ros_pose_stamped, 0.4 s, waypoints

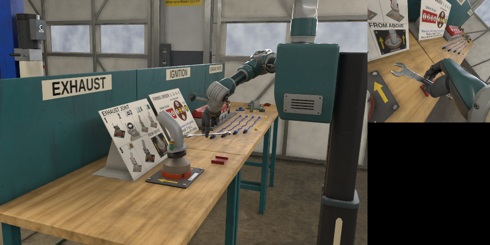R 434 -281 147, 6 0 -100, 45 -89 2, 12, tips 14 32 124, 24 59 125, 6 60 125, -10 43 56, -22 42 51. Base. Camera -4 1110 491, 36 -91 -20, -93 -37 2
pose: {position: {x: 0.4345, y: -0.2807, z: 0.1471}, orientation: {x: 0.972, y: 0.232, z: 0.028, w: 0.006}}
gripper: {position: 0.0124}
thumb: {thumb_x: 0.0144, thumb_y: 0.0318, thumb_z: 0.1243}
index: {index_x: 0.0239, index_y: 0.0589, index_z: 0.1254}
middle: {middle_x: 0.0062, middle_y: 0.0595, middle_z: 0.1251}
ring: {ring_x: -0.0098, ring_y: 0.0426, ring_z: 0.0559}
little: {little_x: -0.0219, little_y: 0.0417, little_z: 0.0509}
base: {forward: 0.0000, left: 0.0000, turn_left: 0.000}

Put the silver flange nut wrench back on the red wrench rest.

pose: {position: {x: 0.4234, y: -0.2991, z: 0.1278}, orientation: {x: 1.000, y: -0.010, z: 0.025, w: 0.009}}
gripper: {position: 0.0000}
thumb: {thumb_x: 0.0170, thumb_y: 0.0519, thumb_z: 0.1174}
index: {index_x: 0.0221, index_y: 0.0491, index_z: 0.1214}
middle: {middle_x: 0.0056, middle_y: 0.0489, middle_z: 0.1201}
ring: {ring_x: -0.0100, ring_y: 0.0420, ring_z: 0.0560}
little: {little_x: -0.0215, little_y: 0.0417, little_z: 0.0508}
